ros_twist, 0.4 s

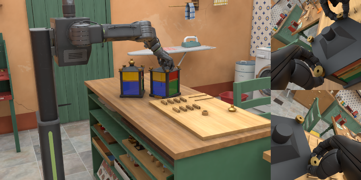R 621 28 192, 0 0 -100, 93 -38 1, 17, tips 15 25 104, 20 52 105, 5 55 105, -9 36 47, -19 35 42. L 672 197 191, 0 -1 -100, -61 79 -1, 17, tips 10 -24 104, 21 -54 106, 6 -53 104, -9 -36 47, -18 -35 43. Base. Camera -190 -1626 572, 33 91 -26, 94 -35 -3

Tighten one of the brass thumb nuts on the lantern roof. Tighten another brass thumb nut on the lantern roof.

right_twist: {linear: {x: 0.001, y: 0.001, z: -0.001}, angular: {x: 0.00, y: 0.00, z: -0.52}}
right_gripper: {position: 0.002}
right_thumb: {thumb_x: -0.004, thumb_y: 0.000, thumb_z: 0.002}
right_index: {index_x: 0.000, index_y: 0.000, index_z: 0.000}
right_middle: {middle_x: 0.000, middle_y: 0.000, middle_z: 0.000}
right_ring: {ring_x: 0.000, ring_y: 0.000, ring_z: 0.000}
right_little: {little_x: 0.000, little_y: 0.000, little_z: 0.000}
left_twist: {linear: {x: 0.004, y: 0.000, z: 0.000}, angular: {x: 0.00, y: 0.00, z: -0.50}}
left_gripper: {position: 0.000}
left_thumb: {thumb_x: 0.003, thumb_y: 0.009, thumb_z: 0.004}
left_index: {index_x: -0.001, index_y: 0.000, index_z: 0.000}
left_middle: {middle_x: -0.003, middle_y: -0.007, middle_z: 0.005}
left_ring: {ring_x: 0.000, ring_y: 0.000, ring_z: 0.000}
left_little: {little_x: 0.000, little_y: 0.000, little_z: 0.000}
cmd_vel: {linear: {x: 0.000, y: 0.000}, angular: {z: 0.000}}
